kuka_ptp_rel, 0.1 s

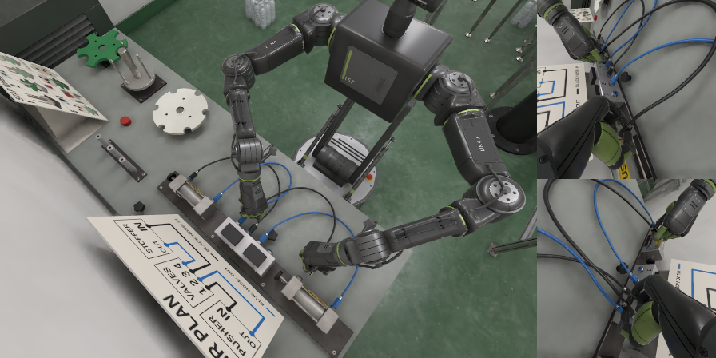R joints 85 19 -81 73 72 -60 -35, 631 -32 74, 44 -27 -86, 20 96 -20, 2, tips 19 34 106, 18 58 108, 6 45 63, -10 44 56, -22 42 50. L joints 96 46 -101 79 102 -46 -60, 630 231 72, 45 22 -87, -20 97 14, 3, tips 18 -34 106, 18 -59 108, 7 -45 62, -10 -43 56, -22 -42 51. Torso joints 332. Base. Camera 748 200 885, -28 -28 -92, -66 75 -3

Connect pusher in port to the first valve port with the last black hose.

R: PTP_REL {A1 -0.35, A2 -1.91, A3 0.70, A4 -3.25, A5 2.44, A6 -0.33, A7 -4.93}
R: GRIP(0.0)
L: PTP_REL {A1 -1.83, A2 -1.02, A3 1.49, A4 -2.54, A5 2.53, A6 -1.40, A7 -5.24}
L: GRIP(0.0)
